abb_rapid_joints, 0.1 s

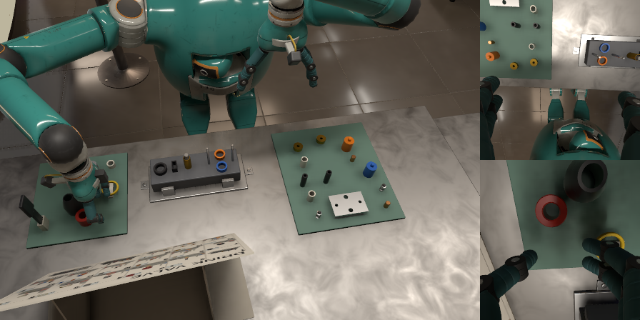R joints 102 83 -67 97 98 -93 -142, 528 -333 51, 0 0 -100, -100 0 0, 50, tips 0 -34 145, 12 33 147, -12 33 147. L joints 138 55 -61 92 -61 115 -12, 431 86 289, 0 0 -100, 0 -100 0, 126, tips 0 75 145, 12 -74 147, -12 -74 147. Torso joints 382. Base. Camera 979 -81 821, -56 9 -82, 16 99 1
T_ROB_R: MoveAbsJ [102.3,83.3,-66.5,96.8,98.2,-92.6,-141.7], vmax, fine, tool0;
T_ROB_R: g_MoveTo 49.8;
T_ROB_R: Set_thumb [0.0,-34.2,145.3];
T_ROB_R: Set_index [11.5,32.6,146.7];
T_ROB_R: Set_middle [-11.5,32.8,146.7];
T_ROB_L: MoveAbsJ [137.9,54.9,-60.8,92.0,-60.8,115.0,-11.7], vmax, fine, tool0;
T_ROB_L: g_MoveTo 126.1;
T_ROB_L: Set_thumb [0.0,75.1,145.4];
T_ROB_L: Set_index [11.5,-74.1,146.5];
T_ROB_L: Set_middle [-11.5,-74.1,146.5];
Set_torso [382.1];
Set_base [0.0,0.0,0.0];

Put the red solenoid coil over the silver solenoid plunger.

T_ROB_R: MoveAbsJ [102.9,83.8,-66.0,95.6,98.7,-93.9,-137.1], vmax, fine, tool0;
T_ROB_R: g_MoveTo 50.5;
T_ROB_R: Set_thumb [0.0,-34.3,145.3];
T_ROB_R: Set_index [11.5,33.5,146.7];
T_ROB_R: Set_middle [-11.5,33.1,146.3];
Set_base [-0.2,0.1,0.0];
